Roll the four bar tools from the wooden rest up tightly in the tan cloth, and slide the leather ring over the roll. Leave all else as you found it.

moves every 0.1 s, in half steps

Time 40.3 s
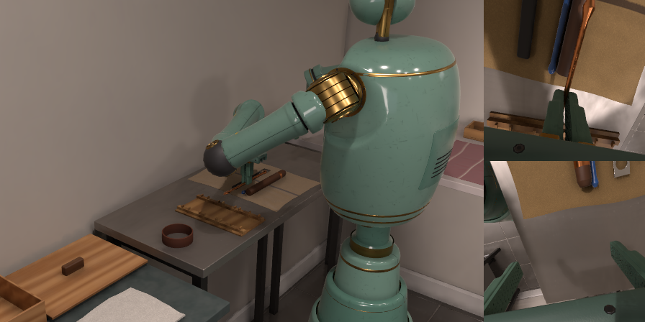C522 R564681734500600500420500560110e621626779 L512696687501600499580499440005e493646618

L548496621e540508621
L545500618503502501500
L536524588
L522552554
L509554522
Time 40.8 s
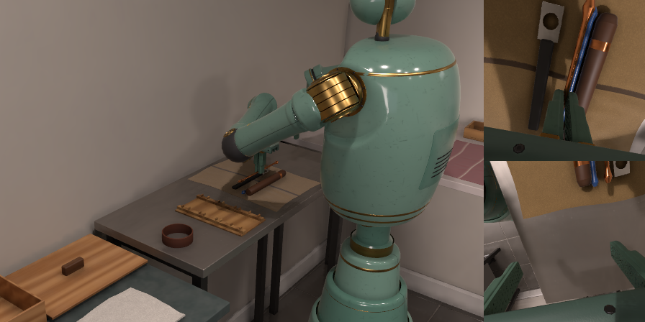C522 R565681734500600500420500560110e621626779 L522701713500600499579499439005e504649643

L501540506
L497522499
hold
hold
hold
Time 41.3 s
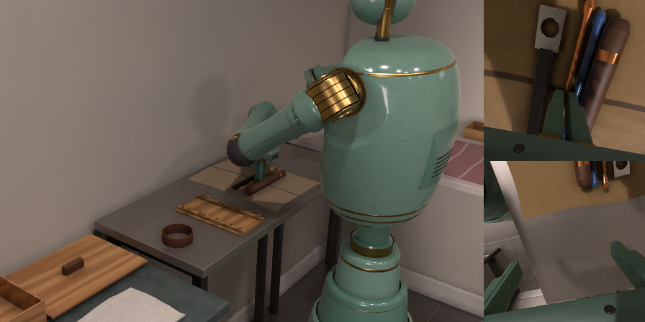C522 R564681734500600500420500560110e621626779 L522706714500600500579500439005e506652643

L501498497500500500514
L501498497500500500507
hold
L500500500
R500502493500500500490 L500488500
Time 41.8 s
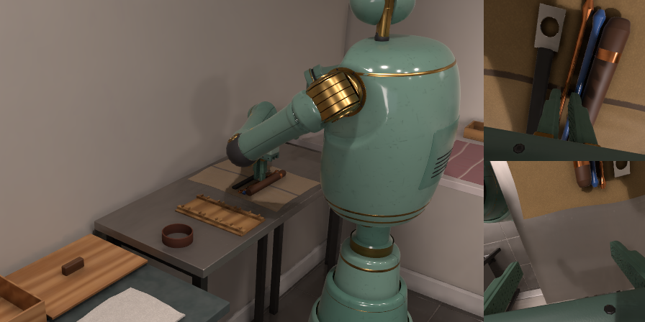C522 R564681734500600500420500560110e621626779 L522706714500600500579500439012e506652643

R497510480 L500464500
R492520465500500500480 L508450483500500500503
R489528448 L524454452
R487532435500500500477 L537468423500500500506
R486534429 L542488405e475508438
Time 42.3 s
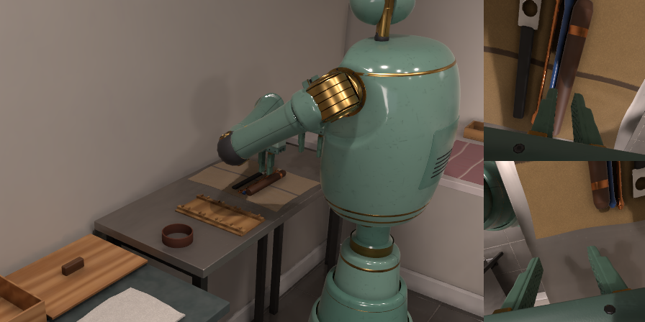C522 R562688722501600500420500560057e613631776 L527696703499600501579501439019e500649637

R487534430500502500479 L545500399497500499504e482512433
R490534435 L545502399e485510434
R491530444498500501490 L540500409497500499503
R492524458 L532502426
R493514474 L521502451
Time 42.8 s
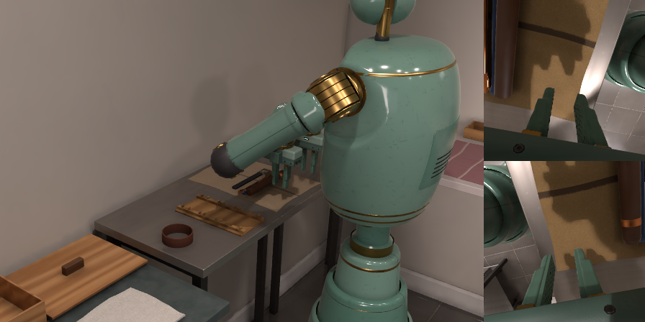C522 R559696708501600500420501561026e601640768 L536696681499600501579501439026e496651622

L511502476
L503500493499500498500
hold
hold
L486502516
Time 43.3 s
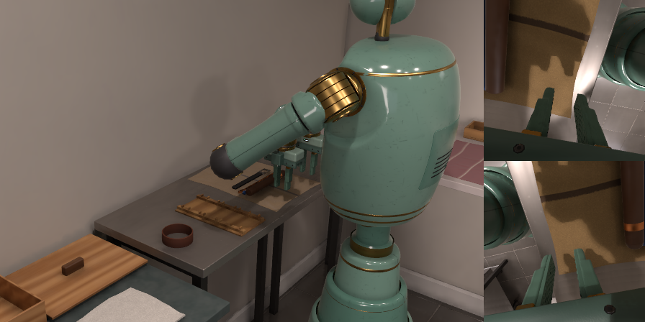C522 R559696707500600500421501561026e600640767 L537697679500600500579500439026e496651620

L470502535
L451500557
L437498573500502500500e503496536
L432496580e508496542
L437498580e511494547
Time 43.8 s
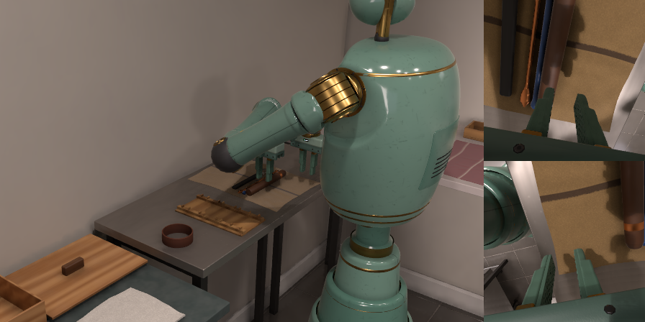C522 R559696707500600500421501561026e600640767 L522697696501600499579499438026e497649627

L449504584e517494558
L461510588501500502506e528498567
L477516588
L489522577503500501497
L499532550
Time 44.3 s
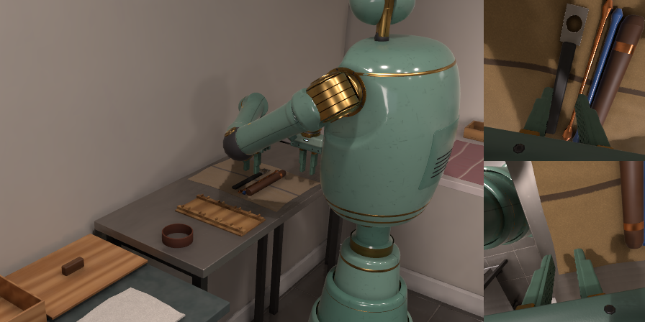C522 R559696707500600500421501561026e600640767 L515701717501600499579498439029e504648644

L501538521
L500536504
L503528501
L502514499501500502500
L502504499
